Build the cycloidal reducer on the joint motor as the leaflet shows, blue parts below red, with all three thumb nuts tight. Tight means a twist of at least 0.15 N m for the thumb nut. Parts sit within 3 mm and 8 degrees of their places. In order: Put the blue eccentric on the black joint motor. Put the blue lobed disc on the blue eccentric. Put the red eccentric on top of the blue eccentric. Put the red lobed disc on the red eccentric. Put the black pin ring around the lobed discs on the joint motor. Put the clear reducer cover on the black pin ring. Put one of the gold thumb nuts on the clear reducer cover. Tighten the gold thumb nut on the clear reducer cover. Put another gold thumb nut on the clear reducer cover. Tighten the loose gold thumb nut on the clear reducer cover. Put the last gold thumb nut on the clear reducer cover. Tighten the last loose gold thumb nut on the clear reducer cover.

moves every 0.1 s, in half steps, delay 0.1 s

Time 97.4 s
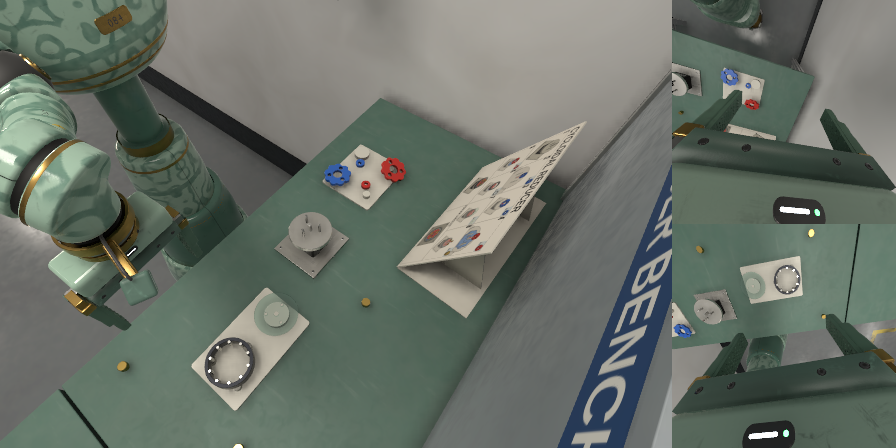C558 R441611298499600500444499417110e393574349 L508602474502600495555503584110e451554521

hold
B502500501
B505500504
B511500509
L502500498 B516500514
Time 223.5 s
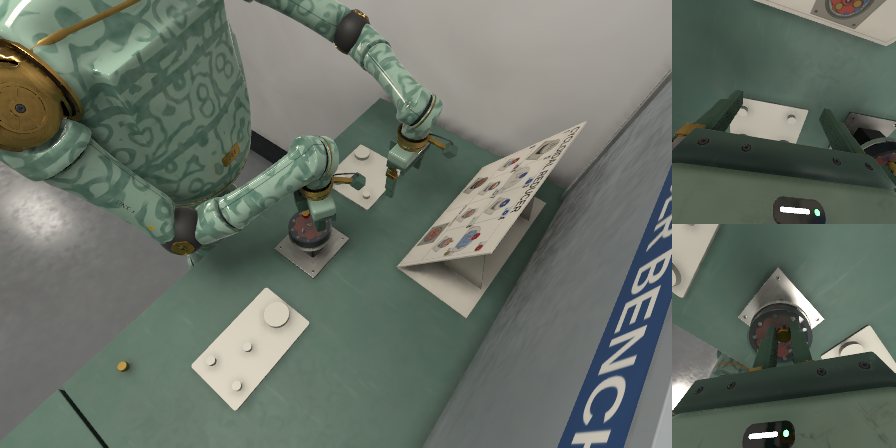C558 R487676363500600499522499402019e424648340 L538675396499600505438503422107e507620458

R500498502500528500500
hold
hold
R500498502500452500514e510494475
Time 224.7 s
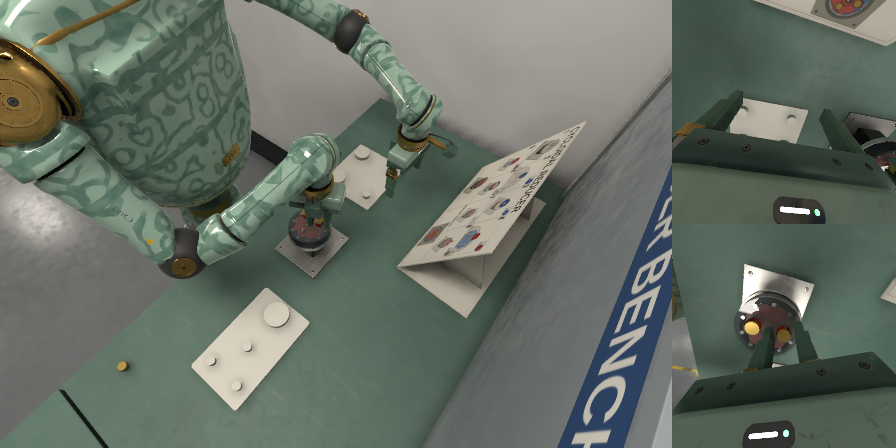C558 R486676361500600499600500492028e429644326 L539675396499600505438503422107e507619458

R500500500502388500500e505494488
R498500500502386500500e502498496
R498500500500384500500e500500500
R500498500500384500500e500500502
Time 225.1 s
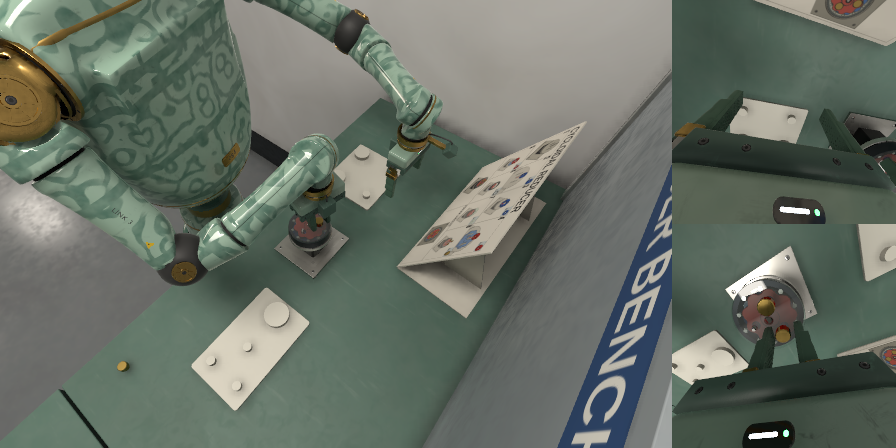C558 R487676359501600500573499568028e431642322 L538675396499600505438503422107e507620458

R500498502500386500500e500500502
R500500500500386500500e500502502
R498500500500386500500e500500500
R498500500500386500500e498502500
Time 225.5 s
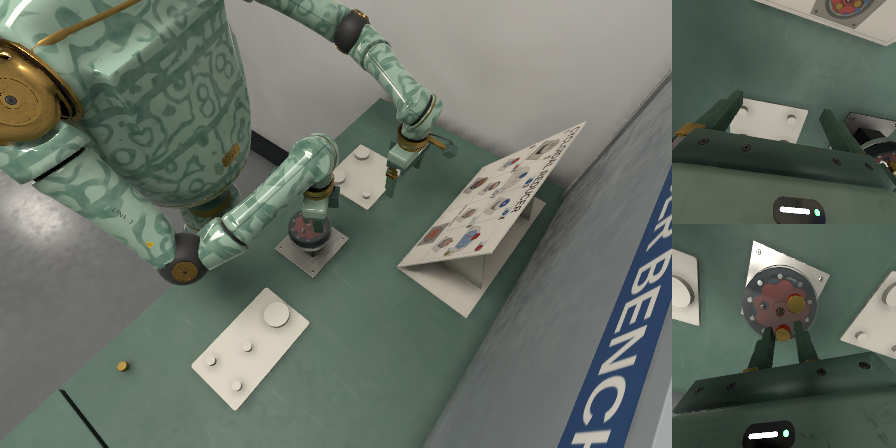C558 R488676359500600501499499600028e431642322 L538675396499600505438503422107e507620458

R500498500500386500500e498500500
R500498500500386500500e500498498
R500498500500384500500e500498498
R500500500500386500500e498502500
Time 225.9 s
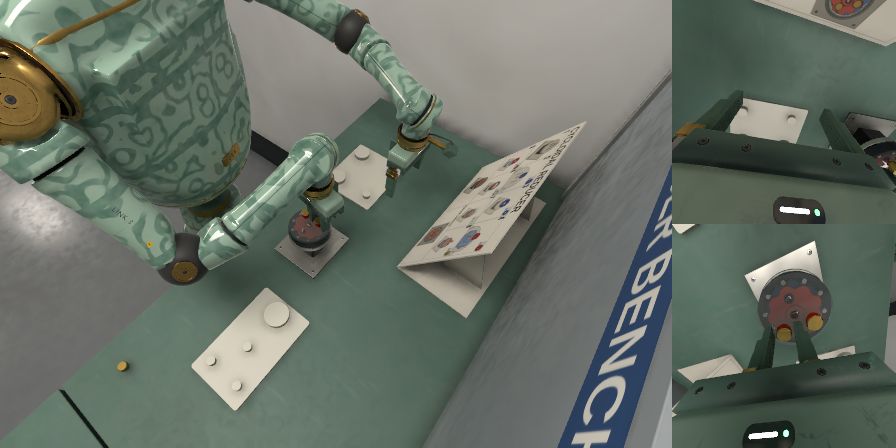C558 R490676360500600500425500566028e431641322 L539675396499600505438503422107e507619458

R500500500502384500500e500502500
R498500500500386500500e498502500
R498498500500402500484e498500502
R498498500500480500500
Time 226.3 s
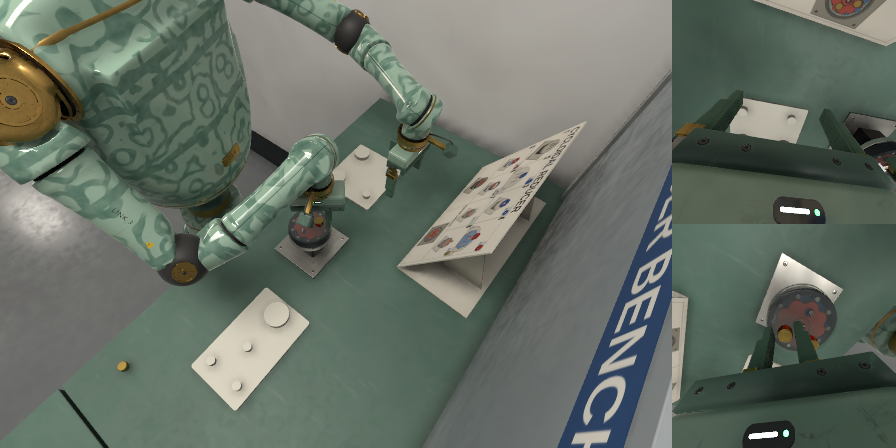C558 R490676362499600500401499490023e431642322 L539675396499600505438503422107e507620458

R502498500500566500500
R502498500500612500500
R500498500500622498500
R500498500500624498490
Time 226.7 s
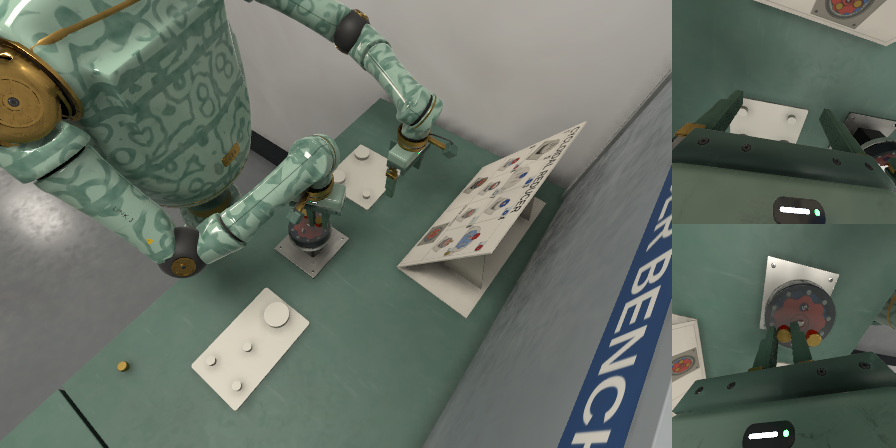C558 R489676361499600500406499533019e429644326 L539675396499600505438503421107e507619458

R500498500500622498500
R500498500500622498500
R500498500500622498500
R500498500500622498500e492508532
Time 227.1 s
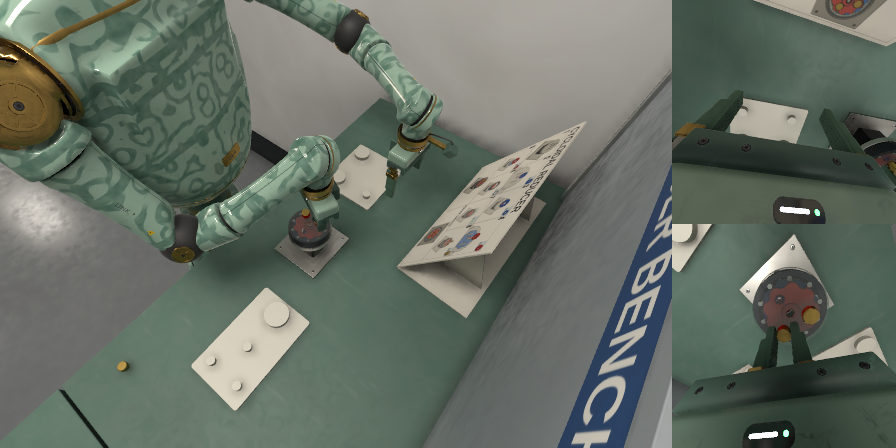C558 R489676359500600501466499594019e425647336 L539675396499600505438503421107e507619458

R500498500500622500500e499502512
R500498500500620500500e502500502
R500498500500620500500e500500502
R500498502500620500500e500500500
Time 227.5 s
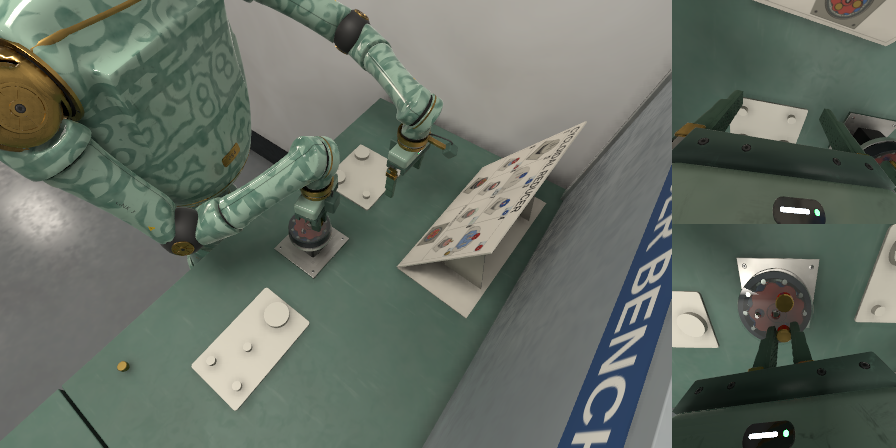C558 R487676359500600501551499586019e424648340 L539675396499600505438503422107e507620458

R500498502500620500500e502500500
R502498502500620500500e502500500
R502498502500620500500e502498500
R500498502500620500500e502498500
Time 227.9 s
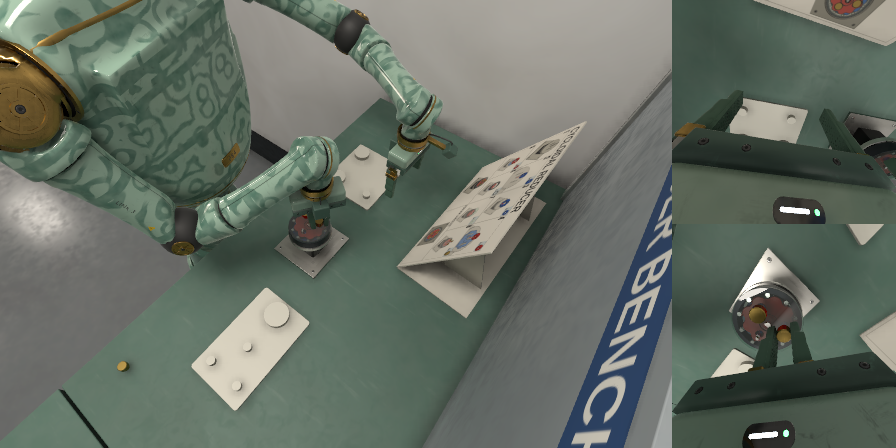C558 R486676360501600500599499516019e424648340 L538675395499600505438503422107e507620458

R500498502500620500500e502500500
R500498502500620500500e502500498
R502498502500620500500e502498500
R502498502500620500500e502498502
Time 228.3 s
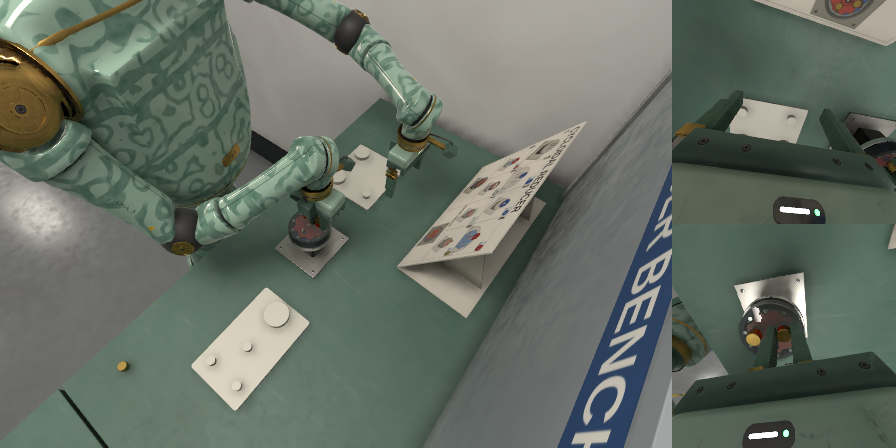C558 R486676362500600499576499435019e424649341 L538675395499600505438503422107e507620458

R502498502500622500500e502500502
R502498502500622500500e502500500
R502498500500620500500e502498498
R502498500500620500500e502498500
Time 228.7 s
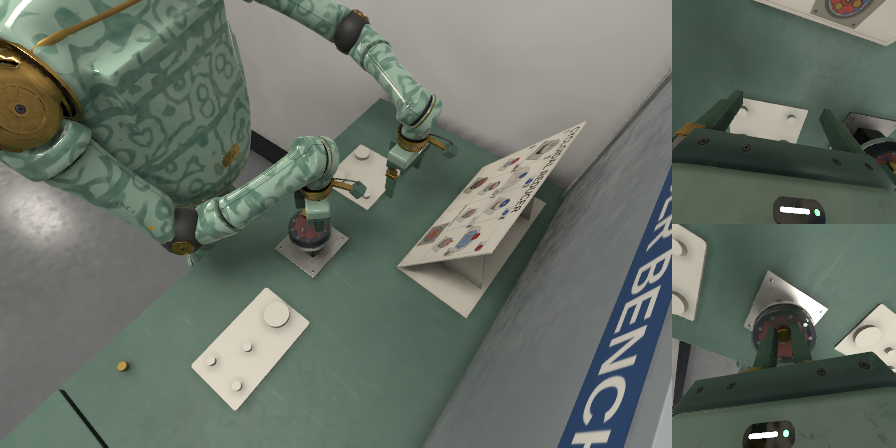C558 R487676363499600499497499400019e424648341 L538675396499600505438503422107e507620458

R502498500500604500514e502500498
R502498500500524500509
R502498500500436500500e513492461
R498500500500388500500
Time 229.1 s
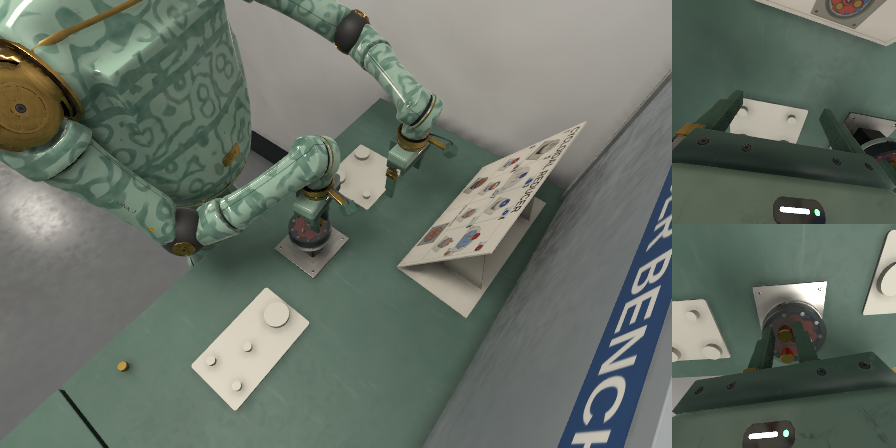C558 R488676363499600500458499409028e424648340 L539675396499600505438503421107e507620458

R498500500500380500500e515486451
R498500502500380500500
R500500500500380500500
R500500500502380500500e517480457
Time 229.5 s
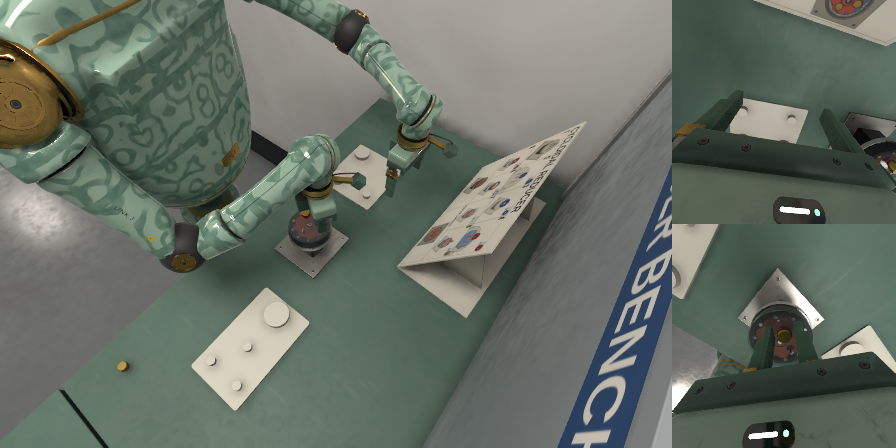C558 R487676363500600499542499409028e427645330 L539675396499600505438503421107e507620458

R500498500500380500500
R498498498500382500500e512486475
R498498500500382500500e503496492
R498498500500380500500e500500498
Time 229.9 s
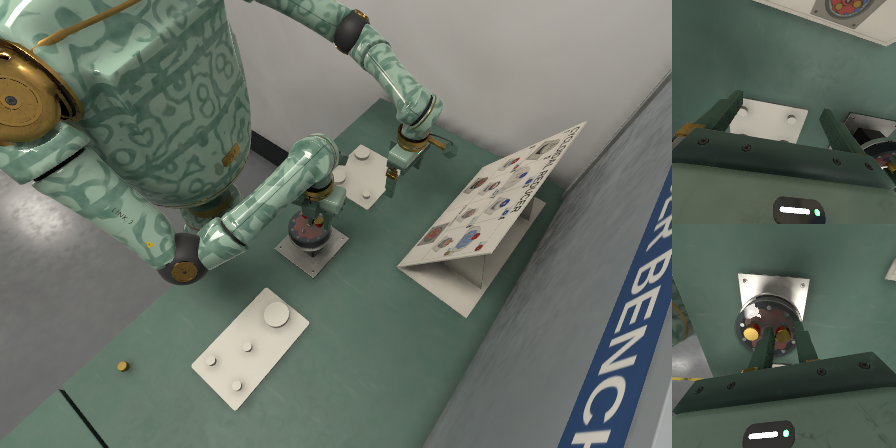C558 R486676361501600499597499474028e430642322 L539675396499600505438503422107e507620458

R498498500500380500500e500500500
R500500500500380502500e500502502
R500500500500380500500e500500502
R500500500500378500500e500500500
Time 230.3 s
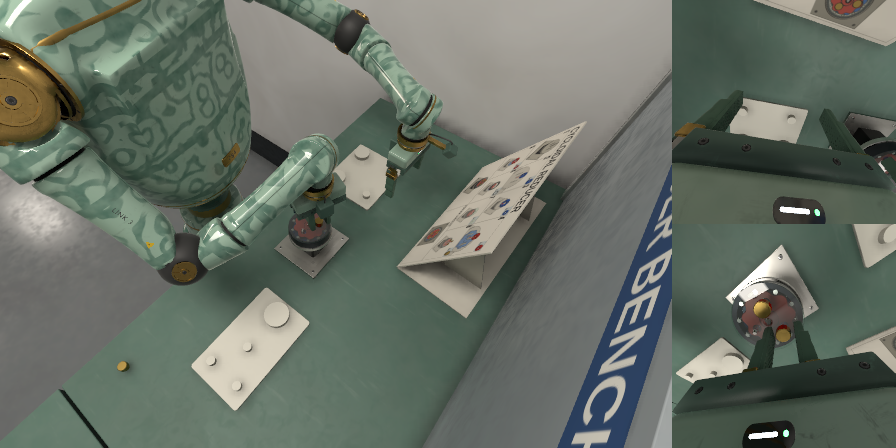C558 R486676360500600500582500558028e431642322 L538675396499600505438503422107e507620458

R498498500500380500500e500498498
R498500500500380500500e498502502
R500500500500380500500e498502502
R500500500500380500500e500500500
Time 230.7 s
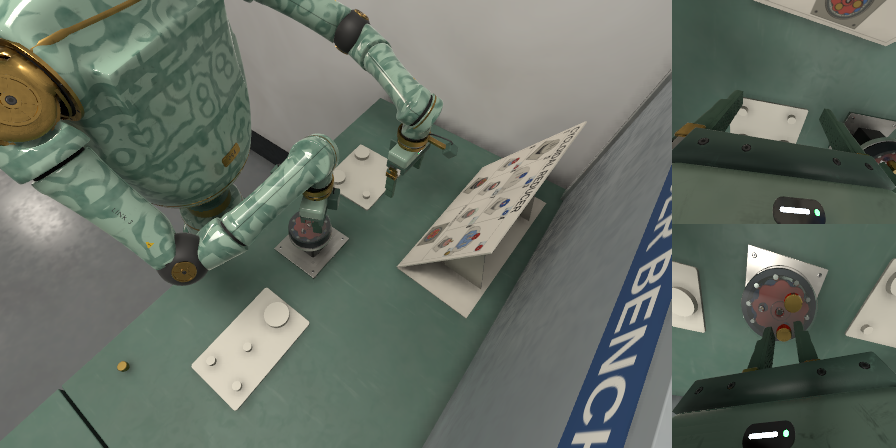C558 R488676359500600500508500600028e430642322 L539675396499600505438503422107e507620458

R500498500500380500500e500498498
R500498500500380500500e500500498
R500498500500380500500e500502502
R500500502500380500500e498502502
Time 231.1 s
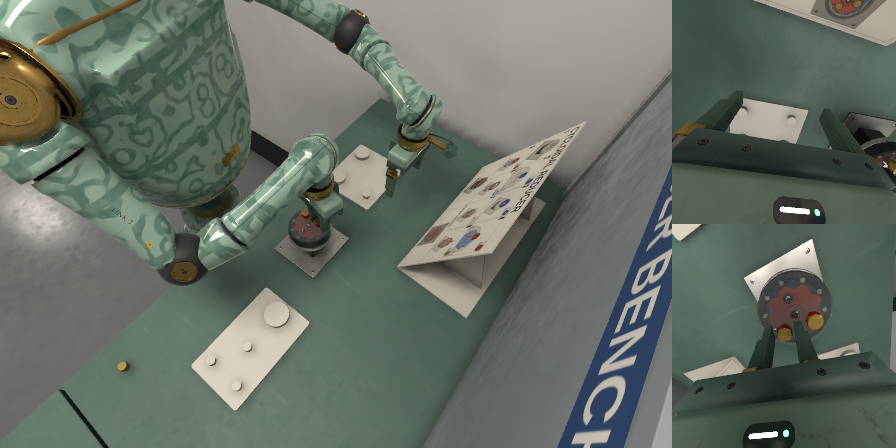C558 R490676360500600500428500570028e431641322 L538675396499600505438503422107e507620458

R500500502500380500500e500500500
R498500500500380500500e500500498
R498498500500388502500e500498496
R498498500500428502500
